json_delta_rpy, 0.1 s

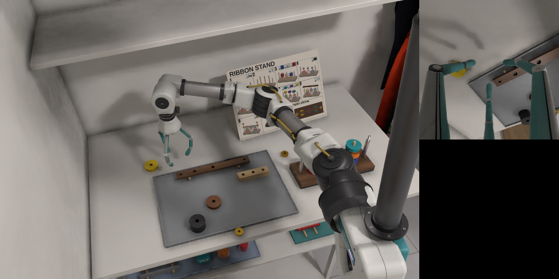R 536 -576 71, -1 1 -100, -65 76 2, 75, tips 0 -44 199, 38 22 199, -38 22 199. Base. Camera 383 437 1133, 1 -72 -70, -100 5 -7

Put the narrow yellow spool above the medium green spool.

{"arm": {"position": {"x": 21.0, "y": -3.3, "z": -6.4}}}
